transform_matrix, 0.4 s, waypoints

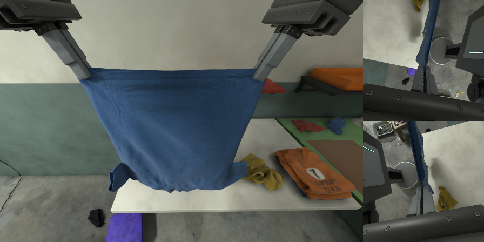R 386 -148 1332, -1 33 -94, 100 2 -1, 3. L 381 180 1337, 0 -30 -95, -100 -1 0, 3. Base. Head 0 37. Camera 136 1 1408, 80 0 -60, 0 -100 0
right matrix: -0.016 1.000 -0.013 0.386 0.944 0.019 0.328 -0.148 0.328 -0.007 -0.944 1.332; gripper: 0.003
left matrix: 0.006 -1.000 0.004 0.381 -0.955 -0.007 -0.297 0.180 0.297 -0.002 -0.955 1.337; gripper: 0.003
base: 0.000 0.000 0.000
head: -0.002 0.649

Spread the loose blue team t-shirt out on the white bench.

right matrix: -0.018 1.000 -0.012 0.387 0.956 0.021 0.292 -0.148 0.292 -0.006 -0.956 1.335; gripper: 0.000
left matrix: 0.019 -1.000 0.007 0.381 -0.957 -0.020 -0.289 0.179 0.289 -0.001 -0.957 1.335; gripper: 0.005
